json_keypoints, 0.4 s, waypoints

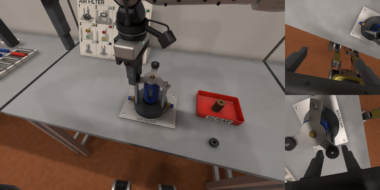R 396 52 182, 0 0 -100, -97 24 0, 42. L 331 229 314, 0 0 -100, 0 -100 0, 110. Base. Head 5 50. Camera 117 7 427, 64 6 -77, 9 -100 0
{"right": {"points": [395.6, 52.2, 302.3, 425.8, 44.6, 182.3, 365.5, 59.7, 182.3]}, "left": {"points": [331.5, 229.5, 433.7, 331.4, 164.4, 313.7, 331.4, 294.4, 313.6]}, "base": [0.0, 0.0, 0.000], "head": [0.086, 0.873]}

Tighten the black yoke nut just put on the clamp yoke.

{"right": {"points": [395.5, 51.8, 302.6, 423.8, 44.6, 182.6, 367.4, 58.9, 182.5]}, "left": {"points": [331.4, 229.6, 433.9, 331.4, 164.5, 313.9, 331.4, 294.5, 313.8]}, "head": [0.086, 0.871]}
